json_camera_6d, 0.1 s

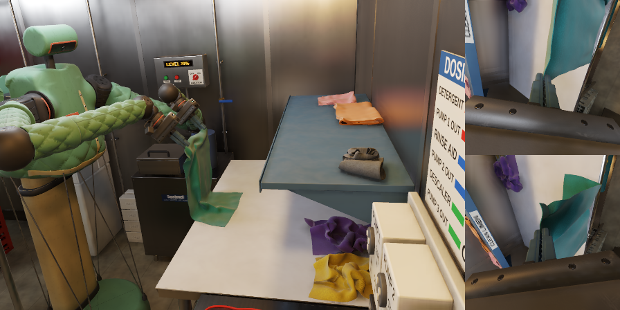R -177 -40 1428, 74 64 18, -66 68 31, 2. L -128 -118 1631, 70 71 0, -62 61 49, 2. Base. Camera 1646, -8 -94 -34
{"right": {"position": [-0.177, -0.040, 1.428], "rotation": [-0.072, 0.349, -0.934, -0.665, 0.682, 0.305], "gripper": 0.002}, "left": {"position": [-0.128, -0.118, 1.631], "rotation": [-0.346, 0.349, -0.871, -0.620, 0.612, 0.491], "gripper": 0.002}, "base": [0.000, 0.000, 0.000]}

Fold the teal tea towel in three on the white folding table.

{"right": {"position": [-0.164, -0.035, 1.426], "rotation": [-0.072, 0.349, -0.934, -0.665, 0.682, 0.305], "gripper": 0.000}, "left": {"position": [-0.117, -0.112, 1.629], "rotation": [-0.346, 0.349, -0.871, -0.620, 0.612, 0.491], "gripper": 0.002}, "base": [0.000, 0.000, 0.000]}
